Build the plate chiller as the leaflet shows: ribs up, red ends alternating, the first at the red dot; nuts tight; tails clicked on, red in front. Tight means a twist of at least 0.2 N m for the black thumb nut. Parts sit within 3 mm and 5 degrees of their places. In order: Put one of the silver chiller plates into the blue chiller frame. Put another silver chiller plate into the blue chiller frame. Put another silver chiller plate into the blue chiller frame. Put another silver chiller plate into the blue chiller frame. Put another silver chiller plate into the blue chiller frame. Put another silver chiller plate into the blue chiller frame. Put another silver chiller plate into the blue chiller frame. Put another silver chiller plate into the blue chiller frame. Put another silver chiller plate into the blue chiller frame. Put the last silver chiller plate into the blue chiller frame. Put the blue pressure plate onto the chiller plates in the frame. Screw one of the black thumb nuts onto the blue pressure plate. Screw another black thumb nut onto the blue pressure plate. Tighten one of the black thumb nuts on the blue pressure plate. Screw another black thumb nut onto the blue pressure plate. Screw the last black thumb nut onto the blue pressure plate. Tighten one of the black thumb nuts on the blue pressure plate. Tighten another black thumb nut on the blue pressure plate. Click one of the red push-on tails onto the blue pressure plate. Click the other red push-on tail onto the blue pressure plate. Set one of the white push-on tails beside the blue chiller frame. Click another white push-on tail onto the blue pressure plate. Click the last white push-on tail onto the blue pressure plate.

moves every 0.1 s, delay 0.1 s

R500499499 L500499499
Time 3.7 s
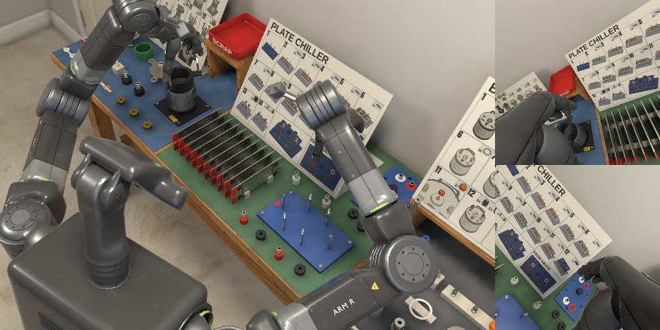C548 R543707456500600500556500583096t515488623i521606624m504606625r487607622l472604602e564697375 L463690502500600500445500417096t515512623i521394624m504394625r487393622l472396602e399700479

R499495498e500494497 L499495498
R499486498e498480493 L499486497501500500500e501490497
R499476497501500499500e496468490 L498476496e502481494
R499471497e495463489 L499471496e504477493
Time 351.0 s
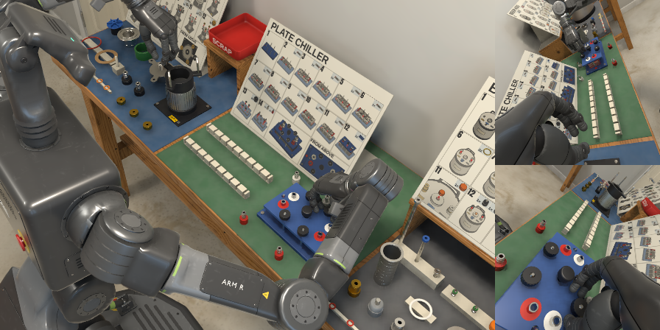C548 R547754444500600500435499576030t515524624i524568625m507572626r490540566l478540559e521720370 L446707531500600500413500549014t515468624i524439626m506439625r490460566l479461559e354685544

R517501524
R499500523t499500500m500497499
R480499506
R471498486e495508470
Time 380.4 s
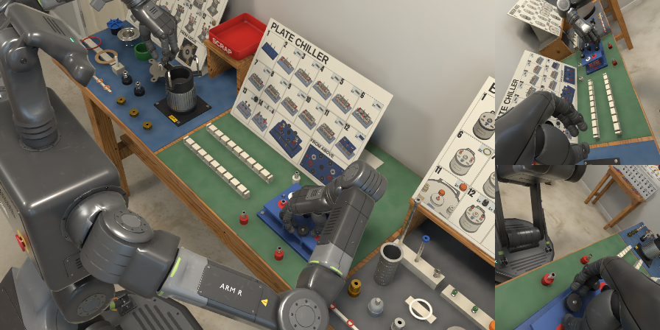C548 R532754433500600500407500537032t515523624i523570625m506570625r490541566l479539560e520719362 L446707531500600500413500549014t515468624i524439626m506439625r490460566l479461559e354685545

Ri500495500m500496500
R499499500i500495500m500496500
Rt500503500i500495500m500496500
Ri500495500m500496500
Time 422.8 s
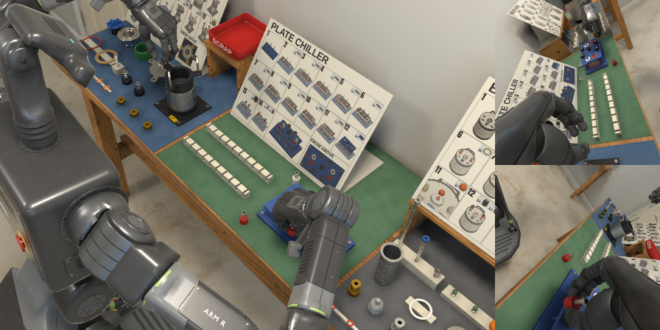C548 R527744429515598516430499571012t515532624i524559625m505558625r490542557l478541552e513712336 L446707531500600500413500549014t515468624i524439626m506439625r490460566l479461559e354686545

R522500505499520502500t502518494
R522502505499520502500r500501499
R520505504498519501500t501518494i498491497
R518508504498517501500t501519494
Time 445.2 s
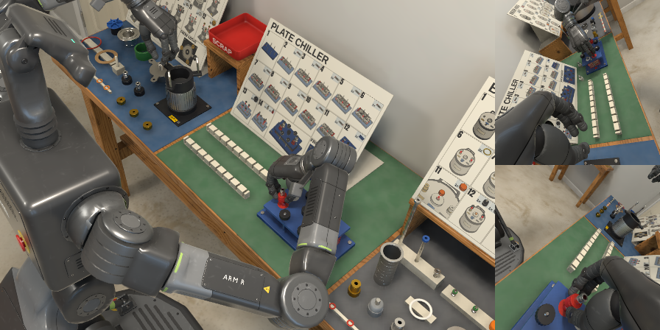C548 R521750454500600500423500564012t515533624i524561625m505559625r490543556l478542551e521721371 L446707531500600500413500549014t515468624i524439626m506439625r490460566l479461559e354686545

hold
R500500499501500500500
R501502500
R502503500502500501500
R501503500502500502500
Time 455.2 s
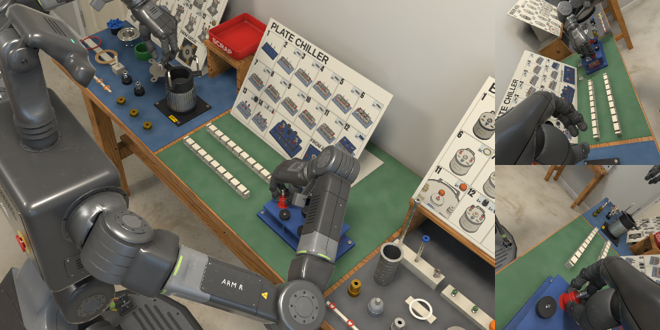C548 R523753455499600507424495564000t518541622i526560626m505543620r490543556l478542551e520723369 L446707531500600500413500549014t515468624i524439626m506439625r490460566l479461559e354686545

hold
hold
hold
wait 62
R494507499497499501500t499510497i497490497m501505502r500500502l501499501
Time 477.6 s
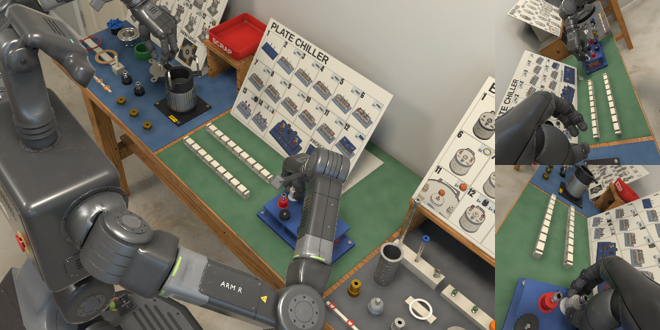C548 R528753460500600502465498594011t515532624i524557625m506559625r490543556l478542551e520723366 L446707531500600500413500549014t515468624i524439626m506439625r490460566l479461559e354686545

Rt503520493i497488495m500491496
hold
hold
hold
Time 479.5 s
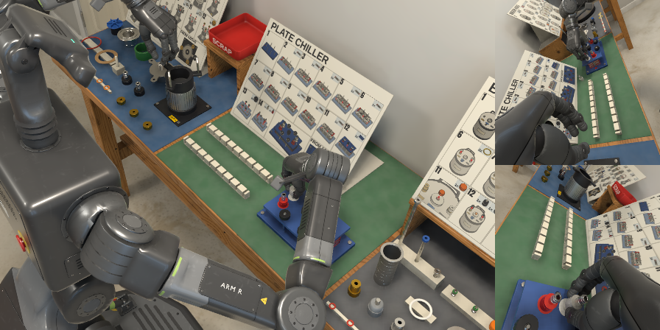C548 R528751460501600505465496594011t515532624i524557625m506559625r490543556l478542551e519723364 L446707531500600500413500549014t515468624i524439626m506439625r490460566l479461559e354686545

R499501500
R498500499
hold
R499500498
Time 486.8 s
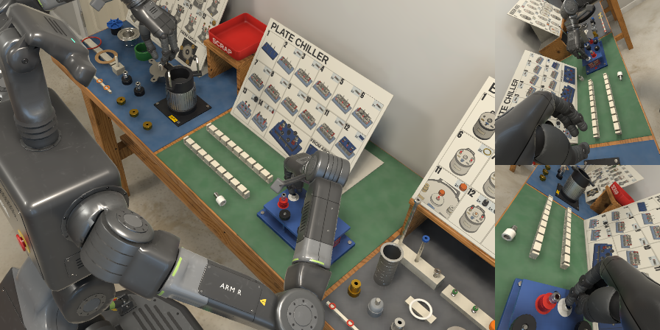C548 R528752461501600507466494594000t515560617i523546624m505541619r490543556l478542551e519724364 L446707531500600500413500549014t515468624i524439626m506439625r490460566l479461559e354686545

hold
hold
hold
hold
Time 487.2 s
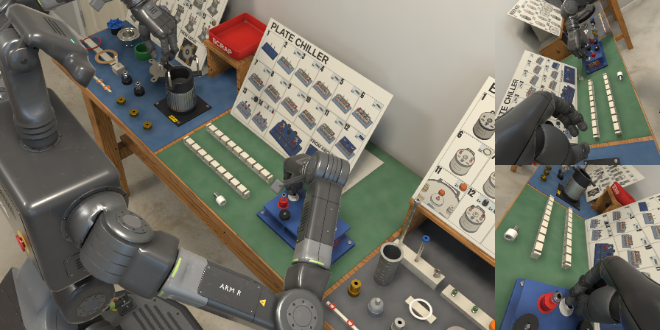C548 R528752461501600506465494594000t515560617i523546624m505540619r490543556l478542551e519724364 L446707531500600500413500549014t515468624i524439626m506439625r490460566l479461559e354686545

hold
R499498497
R499491496i497493497
R501499500i498495498
hold
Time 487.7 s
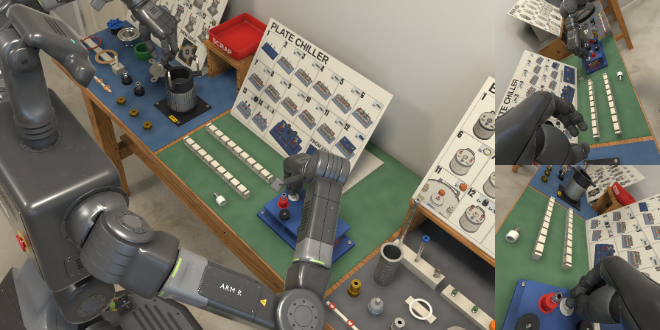C548 R528751460500600505465495594000t515559617i522544623m505540619r490543556l478542551e519723364 L446707531500600500413500549014t515468624i524439626m506439625r490460566l479461559e354686545

Rm500502502
hold
hold
Rm500501501
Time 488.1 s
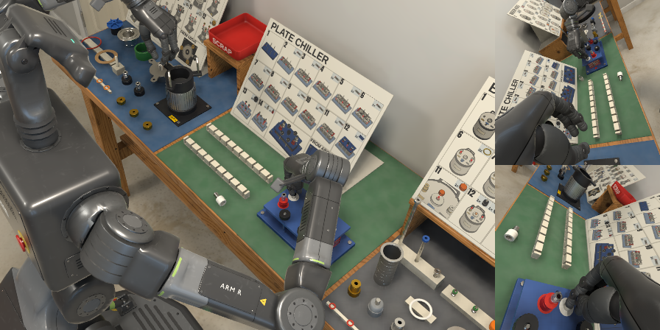C548 R528752461500600506465495594000t515559616i522542622m505541620r490543556l479542551e519724364 L446707531500600500413500549014t515468624i524439626m506439625r490460566l479461559e354686545

Rt502501499
hold
Lt500502501i499497501m500501500
Rt502500500 Lt500512502i499485502m499508494
R499500499501500500500 Lt500527502i497470502m499518474
Lt501537499i495463498m500518458
Lt500534497i495470496m501506460
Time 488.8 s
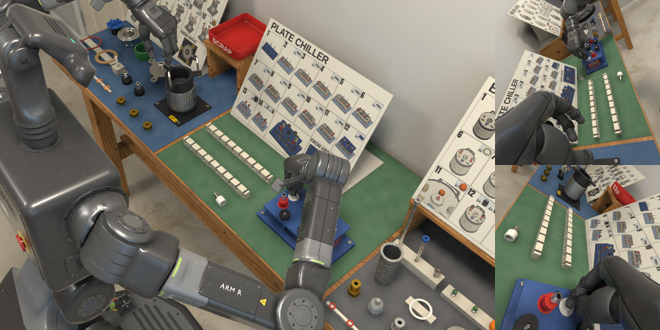C548 R528752461500600506465494594000t515560616i522542622m505541620r490543556l478542551e519724364 L446707531500600500413500549042t515491627i521411628m505456600r490460566l479461559e354686545

Li494483496m501500476
Lm500499490
Lm500501496
hold
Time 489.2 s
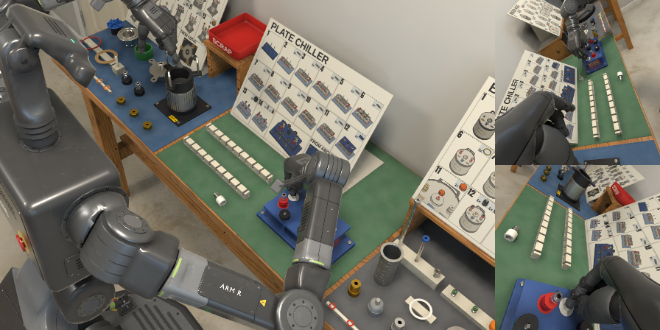C548 R528752461500600506465494594000t515560616i522542622m505541620r490543556l478542551e519724364 L446707531500600500413500549071t515512623i516395624m506456575r490460566l479461559e354686545

hold
hold
hold
hold
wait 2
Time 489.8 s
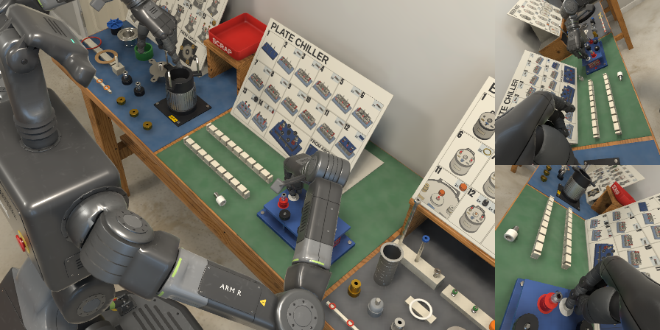C548 R528752461500600506465494594000t515560616i522543622m505541620r490543556l478542551e519724364 L446707531500600500413500549071t515512623i516396624m506456574r490460566l479461559e354686545

hold
hold
hold
hold
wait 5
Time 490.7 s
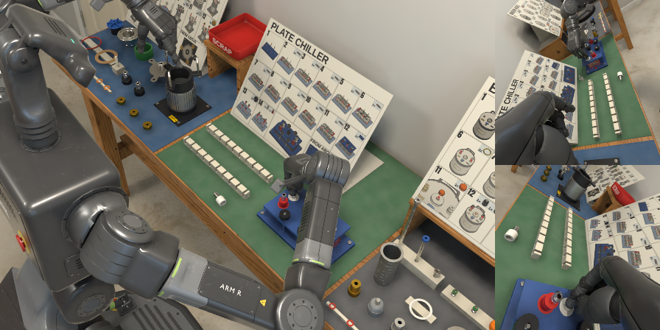C548 R528752461500600506465494594000t515560616i522543623m505541620r490543556l478542551e519724364 L446707531500600500413500549071t515512623i516396624m506456574r490460566l479461559e354686545

hold
hold
hold
hold
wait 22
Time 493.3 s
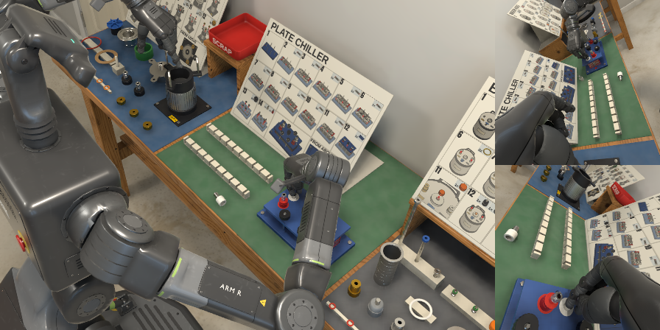C548 R528752461500600506465494594000t515560616i522543623m505541620r490543556l478542551e519724364 L446707531500600500413500549071t515512623i516396624m506456574r490460566l479461559e354686545

hold
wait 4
R500495499 L503503493498497500500t500490501i499505501
R500489499 L508507486495493500500t500484501i499511501
R501482501500499500500 L512513478492489500500t500484501i499512501
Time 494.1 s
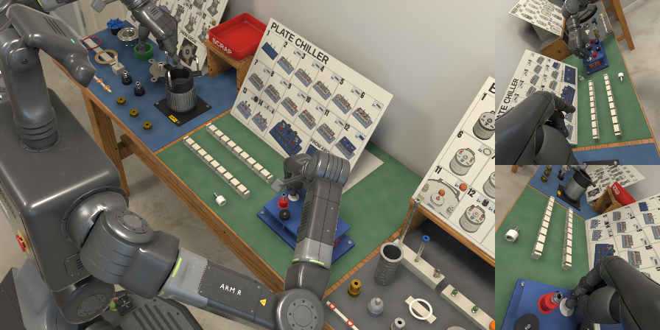C548 R528751460500600506465495594000t515560616i522543623m505541620r490543556l478542551e519723364 L447709529500600496411502545060t515504624i515402626m506456574r490460566l479461559e354686545

R501479503500498500500 L515516473490486499500t500487500i500508499
R501484508500495500500 L516517471490485499500t500487500i500509499
R501490513499492499500 L516517471489484499500t500486500i500511500
R501496516499490499500 L517517470489484499500t500487500i500513500
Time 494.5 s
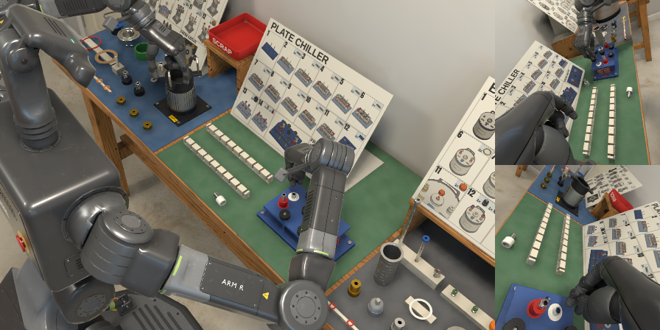C548 R529745464500600505459495591000t515560616i522544623m505541620r490543556l478542551e521721370 L454716517503598482403507525037t515487624i515415625m506456574r490460566l479461559e355689545

R502497516499489500500 L517517470489485499500t500490500i500512500
R502498515499489500500 L517517470489485499500t500497500
R502498515499490500500 L517518471489484500500t501498500i501504500m500500499
R501498515499490500500 L516518470489484500500t500502500i500502500m500499500e515506503
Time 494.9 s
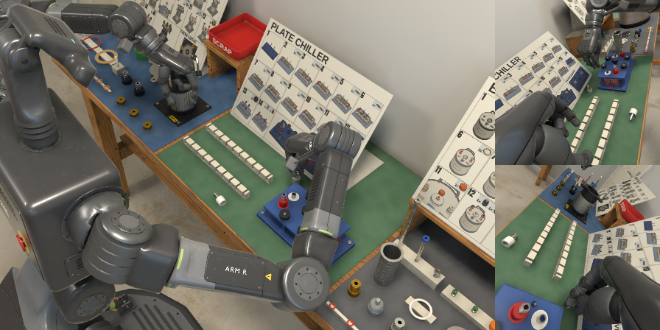C548 R530744471499600503445497584000t514560616i522544623m505541620r490543556l478542551e522719381 L462724504509594468400510501023t515479624i515426625m506457574r490460566l479461559e360692546

R501497514499490499500 L515518471490484499500i500501500m500500501
R502497515499490499500 L515518471490484499500t500496499i500506499m500500499r500499499
R502497515499490500500 L516519470489484499500t500498500i500502500m500500501r500499500
R502499515499490500500 L516519470489484499500t500498500i500502500m500500499
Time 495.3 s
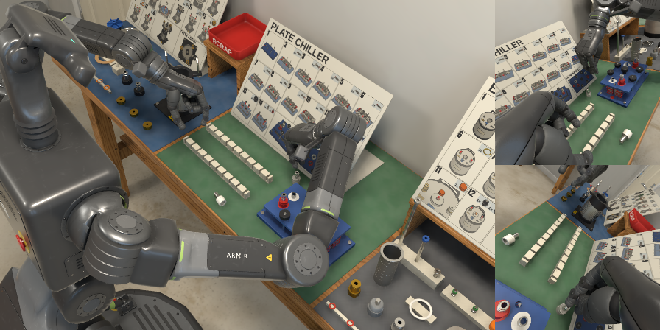C548 R530744477499600502434498575000t514560616i522544623m505541620r490543556l478542551e522716392 L469731492518589457403509478019t515477624i515430625m506457574r490460565l479461559e368697547

R501501515500490499500 L516520469489484499500t500494499i500506499m500500499r500500499l500499499
R501508513500491499500 L516520469489484499500t500500501i500501500m500500501r500501500l500499500
R501515510499492500500 L516522470490484499500t500495499i500505499m500500499r500500499
R502518506499495500500 L514530471491486499500t500502501i500497501m500500501r500500501l500500501e528540488
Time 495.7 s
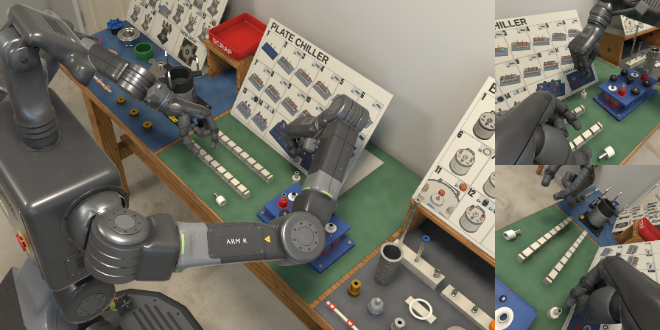C548 R531747483499600500424499566000t514560616i522544623m505541620r490543556l478542551e520714401 L476740479529581449410504456016t515475624i515431625m506457574r490460565l479460559e380710545

R501518503 L512539475492488500500
R500516500 L507540484494492500500
R499513499 L503534492497495499500
R499509499 L500525497
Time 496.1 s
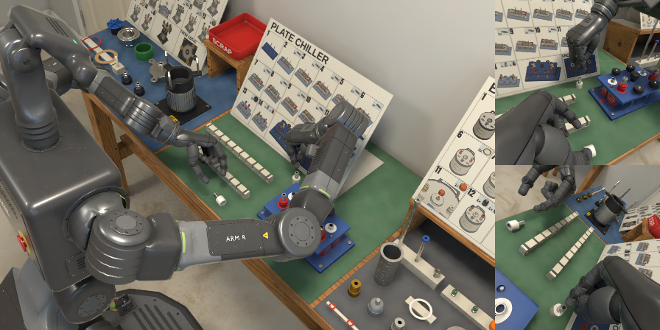C548 R532754484499600500423499564000t514560616i522544623m505541620r490543556l478542551e519717403 L480756472536576446416500445018t515476625i515429626m506457574r490460566l479461560e385725539

R499506499 L500516499
R499503499 L500509500
R499502499 L500505501
hold
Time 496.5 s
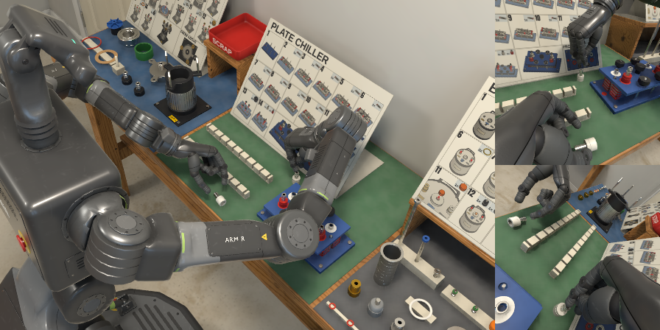C548 R531756483499600500423499564000t515560616i522544623m505541620r490543556l478542551e519718403 L480761472536576446417500445018t515476625i515429626m506457574r490460566l479461560e383728538

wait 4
R499498500
hold
hold
hold
L502504495
L504508491500501501500e510504496
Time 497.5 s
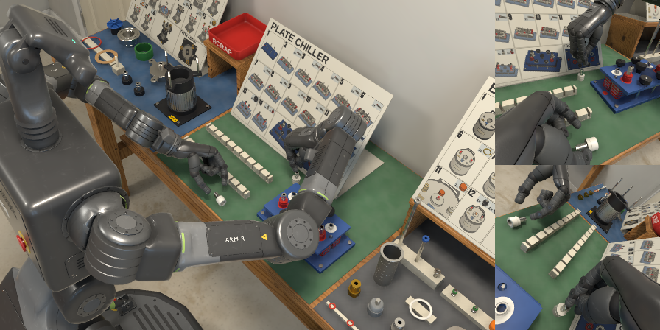C548 R531756484499600500423500564000t515560616i522544623m505541620r490543556l478542551e519718403 L480761472536576446417501444018t515476625i515429626m506457574r490460566l479461560e384729537

L505511490
L505510492
L503511494
L501509497
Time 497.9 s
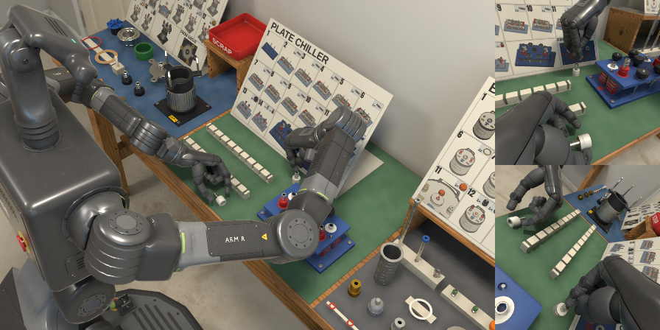C548 R531756484499600500423499564000t515560616i522544623m505541620r490543556l478542551e519717403 L482766468535576446416500445018t515476625i515429626m506457574r490460566l479461560e387731535

L500507498
L500505499
L500503500
L500502500
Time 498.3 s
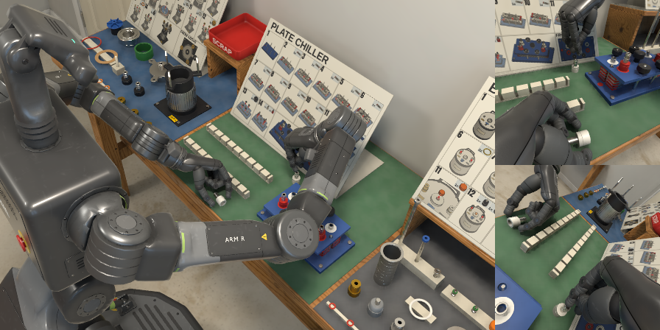C548 R531756484499600500423499564000t515560616i522544623m505541620r490543556l478542551e519717403 L482769468535576446416500445018t515476625i515429626m506457574r490460566l479461560e386733534

hold
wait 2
L499500499t500494500i500505500
hold
Lt500494500i500506500
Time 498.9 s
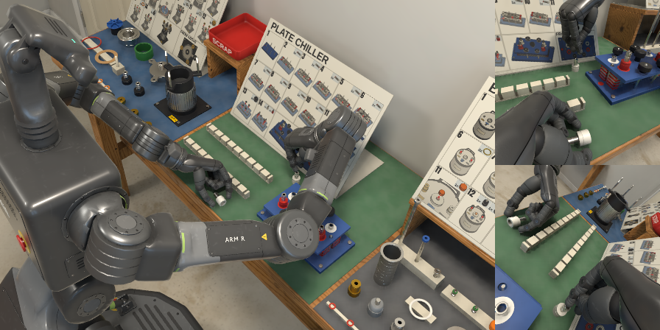C548 R531756484499600500423499564000t515560616i522544623m505541620r490543556l478542551e519717403 L482770468535576446416500445016t515475625i515431626m506457574r490460566l479461560e386733534

L500500499t500494500i500506500
Lt499495500i500506500
Lt499494500i500506500
L500500500t499493499i500502499
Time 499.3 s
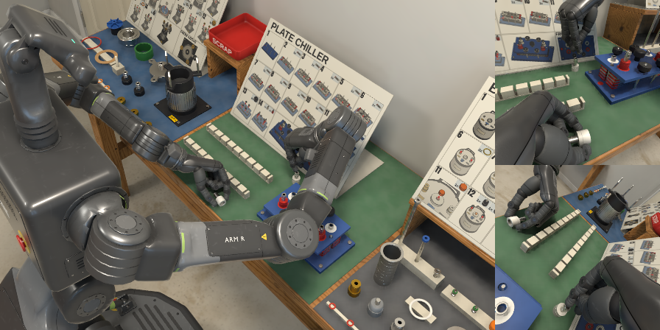C548 R531756484499600500423500564000t515560616i522544623m505541620r490543556l478542551e519717403 L482770468535576446416499445008t516470625i515437626m506457574r490460566l479461560e386733534

Lt500494498i501505498
Lt500490497i502509497m500500497r500500497l500500498
Lt500490496i502510497
Lm500500497l501500497
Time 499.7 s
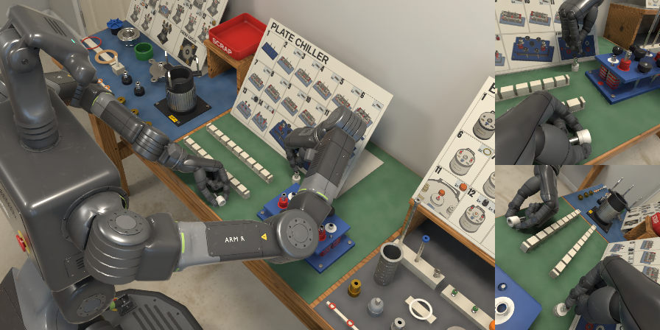C548 R531756484499600500423499564000t515560616i522544623m505541620r490543556l478542551e519717403 L482770468535576446416499445006t516469625i516439625m506456573r490460565l479461559e386733534

Lm500500497r500500497
Lt499493498i500506498m500500497l501499498
Lt499495499i500504499m500500497r500500497l500500498
Lt499496499i500503499
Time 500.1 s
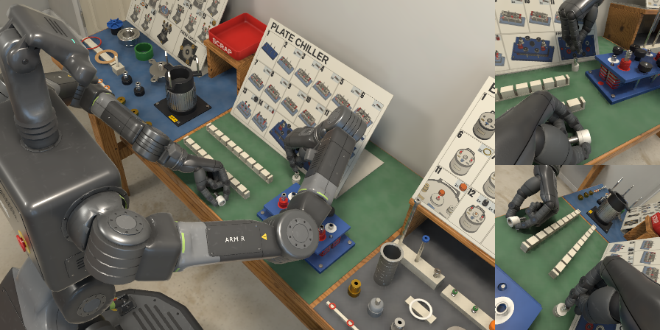C548 R531756484499600500423499564000t515560616i522544623m505541620r490543556l478542551e519717403 L483770468535576446416500445006t516469624i516439625m506456569r491460561l479460556e386733534

Lt500499500i501501500m500500501r500500501l500501500
Lt500501500i501500500l500500501
Li500499500
Lt500502500i500499500
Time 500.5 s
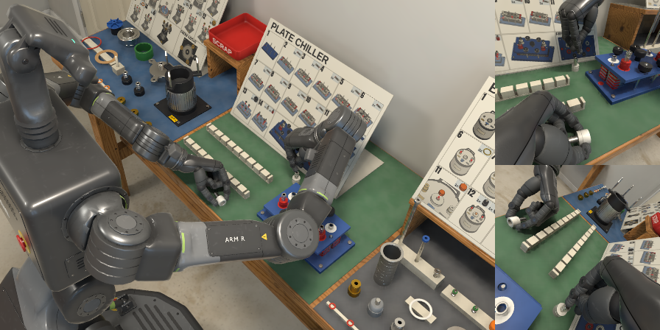C548 R531756484499600500423499564000t515560616i522544623m505541620r490543556l478542551e519717403 L483770468535576446416500445008t516469624i516437626m506456569r491460562l479461556e386733534

Lt500503500i500498500
hold
hold
Lt500502500
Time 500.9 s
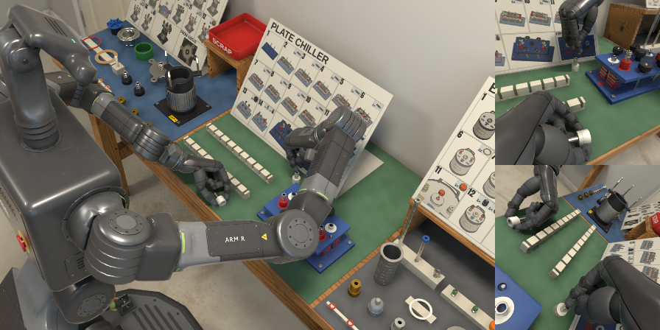C548 R531756484499600500423499564000t515560616i522544623m505541620r490543556l478542551e519717403 L483770468535576446416500445012t517472624i517435626m506456569r491460562l479460556e386733534

L499500499
L499501499
hold
Lt499501500
hold
Li499500499
Lt498499500i499503499m500500505r499500504l500500504
Lt498496500i499504500
Li499503500
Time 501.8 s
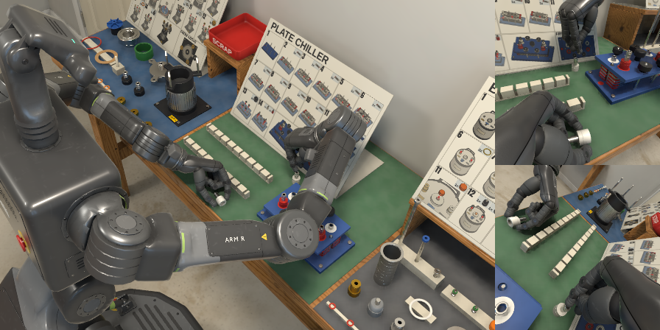C548 R531756484499600500423499564000t515560616i522544623m505541620r490543556l478542551e519717403 L483770468535576446416500445011t517472624i516436625m507457573r490460565l479461559e386733534

Lt499495500i500504500r500500501
Lt499495500i500506500
hold
Lt499498499i500503499
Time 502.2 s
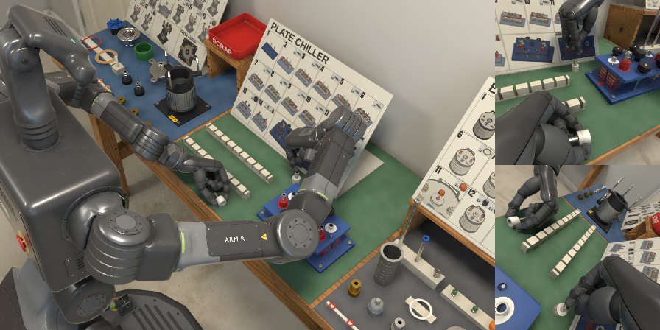C548 R531756484499600500423500564000t514560616i522544623m505541620r490543556l478542551e519717403 L483770468536576446416500445007t516469625i515438627m506456574r490460566l479461560e386733534

Lt500494498i501507497m500500499r500500499l500500499
Lt500491497i501510496m500500497r500500497l501500497
L499502499
Lm500500497r500500497
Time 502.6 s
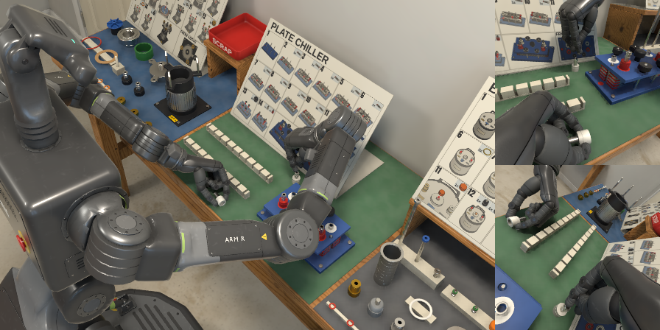C548 R531756484499600500423499564000t515560616i522544623m505541620r490543556l478542551e519717403 L483770468535576446416500445006t516469624i515439625m507456572r490460563l479460557e386733534

Lm500500497r500500497l501500498
L500499499m500500497l500500498
L500497500
L502493500m500500497r500500497l500500498
L504488500t500494499i501506499m500500497l500499498
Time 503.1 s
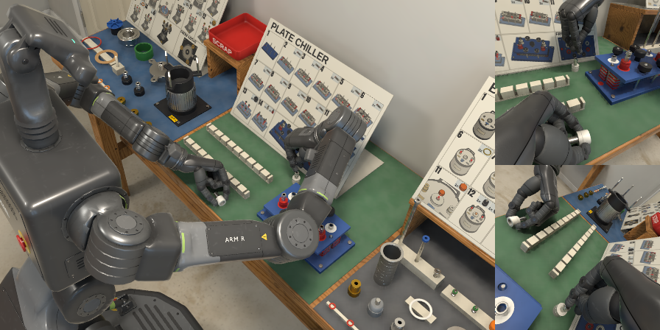C548 R531756484499600500423499564000t515560616i522544623m505541620r490543556l478542551e519717403 L483769468535576446416499445006t516469624i515439625m507456568r490460560l479460555e387733534

L507486499t500495499i501504499m500500497r500499498
L509487498m500500499r500498500e513492503
L506492499m500500501e510494503
Lr500499501l500500501e504497501
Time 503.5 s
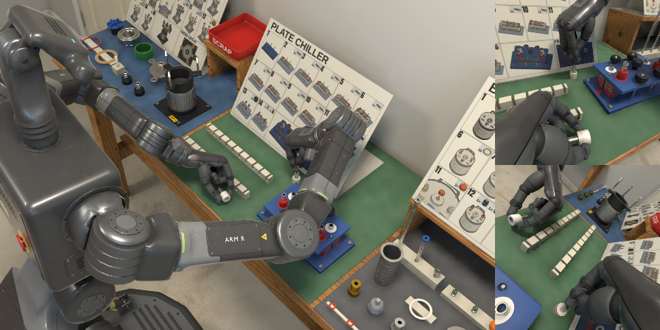C548 R531756484499600500423499564000t514560616i522544623m505541620r490543556l478542551e519717403 L486764468535576446416500445007t516469624i516438626m507456566r490459559l478459553e391731535

hold
L499498499
L499499499501501500500
L501499498504502500500
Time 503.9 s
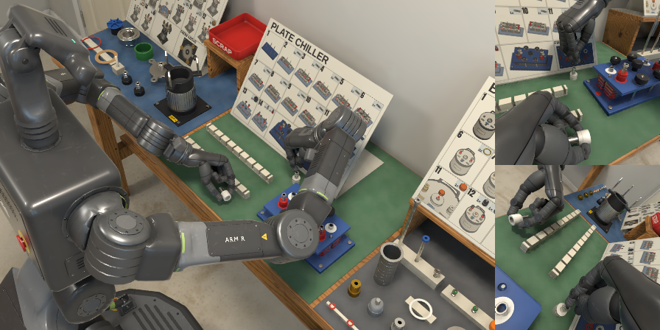C548 R531756484499600500423500564000t515560616i522544623m505541620r490543556l478542551e519717403 L486764468535577446416500446007t516469624i516438626m507456567r490458560l478459554e391730535

L502499497508504500500
L502499495513506500500
L502499494516508500500
L503498494518509500500
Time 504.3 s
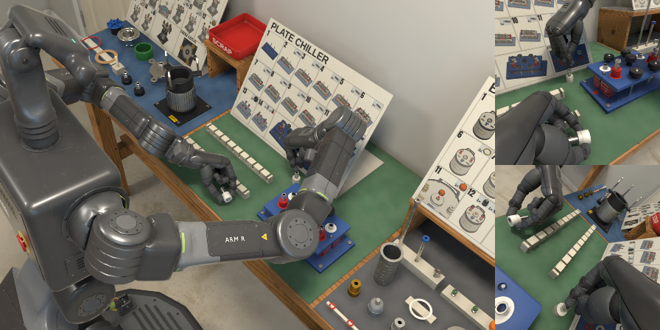C548 R531756484499600500423499564000t515560616i522544623m505541620r490543556l478542551e519717403 L487765467531585457412508453007t515469624i516438626m507456567r490458560l478459554e397729535

L504497494518509500500
L503497493518508500500
L503498493519509500500
L503498493519509500500e526489496
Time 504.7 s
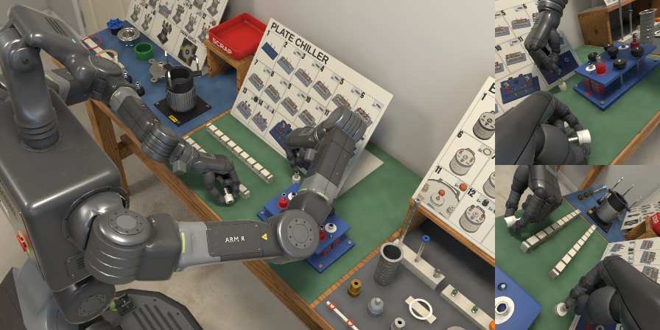C548 R531756484499600500423500564000t515560616i522544623m505541620r490543556l478542551e519717403 L488764465527594477407519468007t515469624i516438626m507456567r490458560l478459554e406726533

L503499493519509501500e526488495
L502499493518509501500t501495499m500500501r500500501e525490493
L502499493518509500500e523491492
R499499499 L503499493518509500500e523491491
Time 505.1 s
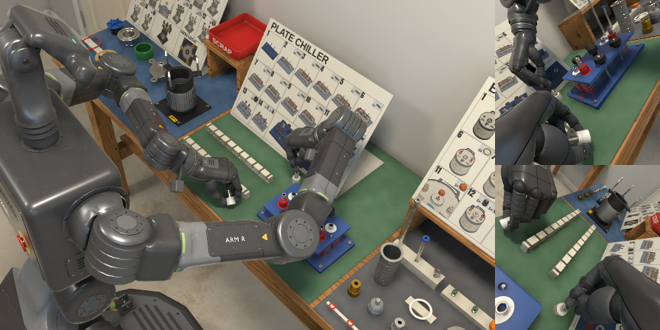C548 R531756484499600500423499564000t515560616i522544623m505541620r490543556l478542551e519718403 L490765463524597499404524486007t516469625i516438626m507456568r490458560l478459554e416722531

L503499493519509500500e523490490
L502500493519508500500e523490489
L502499493518508500500
L502499494518509500500
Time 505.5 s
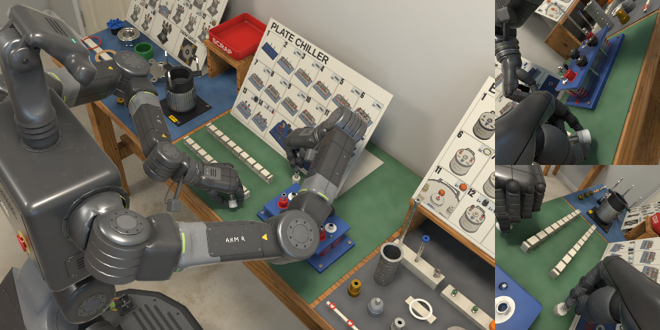C548 R531756483499600500423499564000t515560616i522544623m505541620r490543556l478542551e519717403 L491764462526594522403525505007t516469625i516438626m507456568r490458561l478459554e426718526

L502500494518509500500
L502501494519509500500
L501501493519509500500
L501500494518509500500e520489486
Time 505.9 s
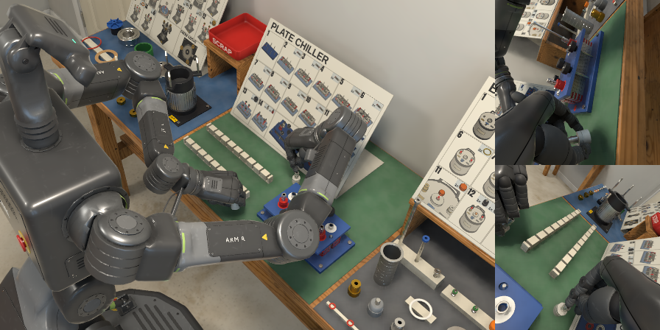C548 R531756483499600500423499564000t515560616i522544623m505541620r490543556l478542551e519717403 L492765460530585542405521524007t516469625i516438626m507456568r490458561l478459554e433715521

L501500494518509500500e519488486
L502500494518509500500e518489485
L502500494517508500500
L501500495515507500500
